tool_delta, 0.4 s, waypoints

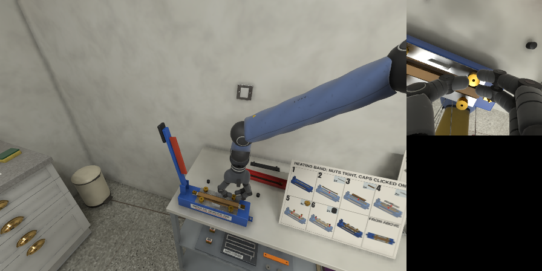R 144 677 527, 0 100 0, 100 0 -1, 11, tips 0 -21 159, 15 13 160, -15 13 160. Camera 762, 0 54 84, 100 0 0

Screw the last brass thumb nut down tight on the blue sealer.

R500500501500500590489t500507496i500495497m500493496
